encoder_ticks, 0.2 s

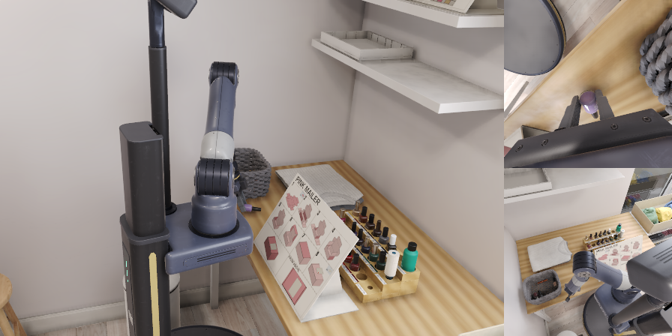R joints -61 54 108 -50 29 142, 297 264 30, 31 -20 -93, 55 84 0, 30. Torso joints 534. Base. Camera -482 -1271 1034, 42 80 -44, 89 -45 4
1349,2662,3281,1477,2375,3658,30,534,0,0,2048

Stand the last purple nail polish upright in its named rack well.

1348,2673,3278,1465,2370,3673,25,534,0,0,2048
